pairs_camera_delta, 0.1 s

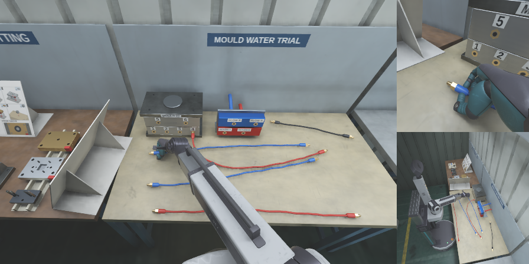R -211 116 1000, -45 69 56, -22 -69 68, 0, tips 18 34 104, 19 60 100, 7 34 81, -8 30 74, -17 31 65. Base. Camera 822, 0 -66 -75

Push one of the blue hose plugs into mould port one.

position x=+0 y=+0 z=+0 thumb thumb_x=+3 thumb_y=+24 thumb_z=-16 index index_x=+4 index_y=-18 index_z=-10 middle middle_x=+0 middle_y=-1 middle_z=-4 ring ring_x=+0 ring_y=-1 ring_z=-4 little little_x=+1 little_y=-1 little_z=-4 | base forward=+0 left=+0 turn_left=+0.0
